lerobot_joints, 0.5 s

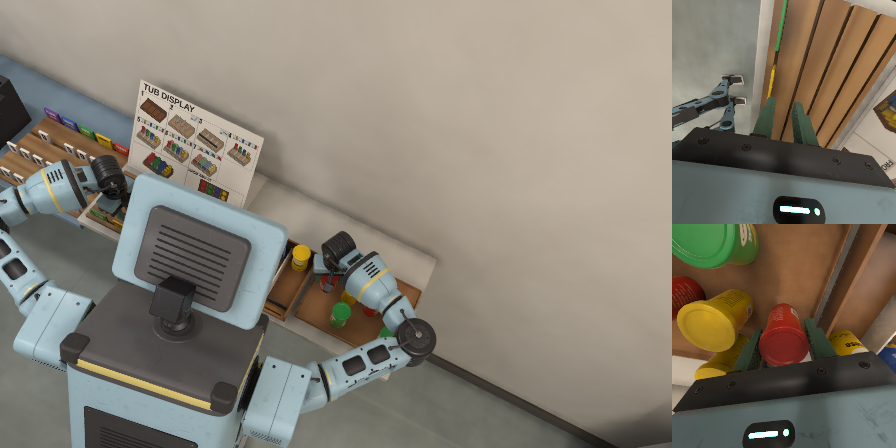R joints 115 56 -93 113 -92 87 40, 467 -272 913, 0 -1 -100, -29 96 -1, 55. L joints 119 69 -93 113 -90 89 -56, 452 364 939, 1 0 -100, 99 -16 1, 24. Torso joints 413. Base. Camera -170 -263 2335, 50 2 -86, 28 -95 14
{"right_j1.pos": 115.2, "right_j2.pos": 55.6, "right_j3.pos": -93.1, "right_j4.pos": 112.6, "right_j5.pos": -92.4, "right_j6.pos": 87.4, "right_j7.pos": 40.1, "right_grip.pos": 50, "left_j1.pos": 118.7, "left_j2.pos": 69.4, "left_j3.pos": -92.8, "left_j4.pos": 112.9, "left_j5.pos": -89.6, "left_j6.pos": 89.2, "left_j7.pos": -55.8, "left_grip.pos": 22, "t1.pos": 412.6, "forward.pos": 0.0, "left.pos": 0.0, "turn_left.pos": 0.0}

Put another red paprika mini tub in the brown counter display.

{"right_j1.pos": 117.3, "right_j2.pos": 55.8, "right_j3.pos": -91.3, "right_j4.pos": 112.7, "right_j5.pos": -89.8, "right_j6.pos": 90.2, "right_j7.pos": 39.5, "right_grip.pos": 42, "left_j1.pos": 118.7, "left_j2.pos": 69.4, "left_j3.pos": -92.8, "left_j4.pos": 112.9, "left_j5.pos": -89.6, "left_j6.pos": 89.2, "left_j7.pos": -55.8, "left_grip.pos": 22, "t1.pos": 412.6, "forward.pos": -0.1, "left.pos": 0.0, "turn_left.pos": 0.0}
